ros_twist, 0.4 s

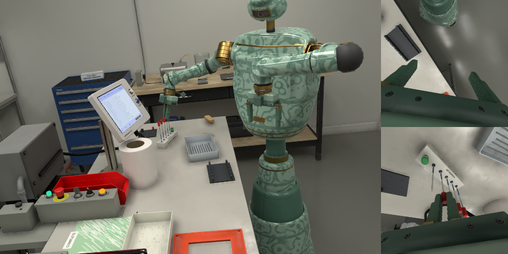R 233 -538 150, 33 -4 -94, 15 99 1, 11. L 321 134 273, 0 0 -100, 0 100 0, 110. Base. Camera 1387 790 769, -66 -66 -37, -67 73 -11

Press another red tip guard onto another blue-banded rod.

right_twist: {linear: {x: -0.001, y: 0.000, z: -0.025}, angular: {x: 0.00, y: 0.00, z: 0.00}}
right_gripper: {position: 0.000}
left_twist: {linear: {x: 0.000, y: 0.000, z: 0.000}, angular: {x: 0.00, y: 0.00, z: 0.00}}
left_gripper: {position: 0.110}
cmd_vel: {linear: {x: 0.000, y: 0.000}, angular: {z: 0.000}}
